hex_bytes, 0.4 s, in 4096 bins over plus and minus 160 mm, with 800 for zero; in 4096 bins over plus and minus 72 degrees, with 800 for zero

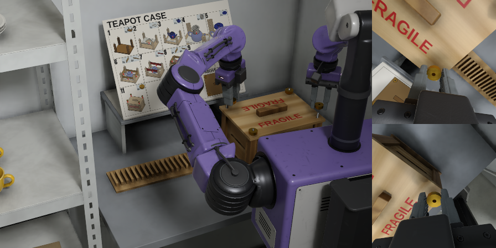R 407 934 1564, 0 100 1, 96 0 -28, 26. L 145 934 1596, 9 99 13, -59 16 -79, 26. Base. Camera 1133, 0 54 84, 100 -1 0

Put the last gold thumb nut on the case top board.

79181A853800800800FF07427FB8007918177FCFF3800800800
